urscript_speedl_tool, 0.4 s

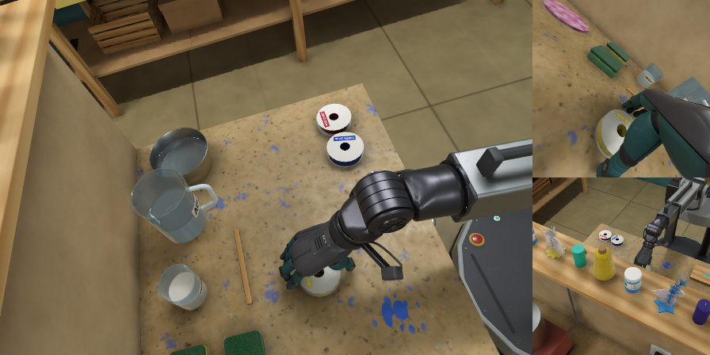R -31 690 208, 0 100 0, -98 0 -21, 93, tips 15 -10 122, 21 104 119, 4 105 123, -13 105 120, -28 102 98. Camera 712, -16 84 52, 98 18 0

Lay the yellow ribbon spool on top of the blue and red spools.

speedl(in_tool([-0.002, -0.002, 0.007, 0.00, 0.00, 0.00]), a=5)
rq_move(49)
set_thumb([0.000, 0.034, 0.000])
set_index([0.000, -0.029, 0.007])
set_middle([0.000, -0.032, 0.000])
set_ring([0.002, -0.033, 0.000])
set_little([0.000, -0.022, 0.012])
